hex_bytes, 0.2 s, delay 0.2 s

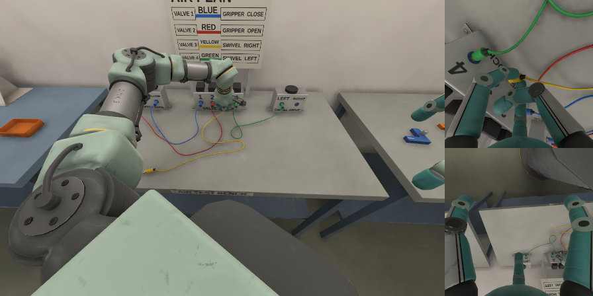R 299 156 121, 0 100 0, -80 0 60, 142, tips 0 -82 147, 71 41 147, -71 41 147. L 8 480 658, 1 93 38, -1 38 -93, 19, tips 0 -28 101, 12 -2 144, -12 -2 144. Base. Head 36 49. Camera 541, 0 76 65, 100 0 0

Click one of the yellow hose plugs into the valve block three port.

8048007FE8008008000008008008008008008008008008007FD7F1807800800800F90800800800800800800800800800800800800800800
